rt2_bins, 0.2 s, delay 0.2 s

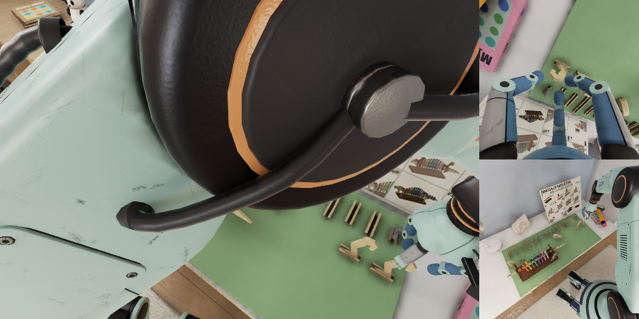R 317 -500 126, 0 0 -100, 31 95 0, 33, tips 0 -35 147, 16 10 147, -17 10 147. Base. Camera 69 -253 600, 60 18 -78, 29 -96 0

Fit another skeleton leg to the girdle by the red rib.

0 128 128 122 128 128 128 196 128 128 128 128 128 128 128 128 128 128 128 128
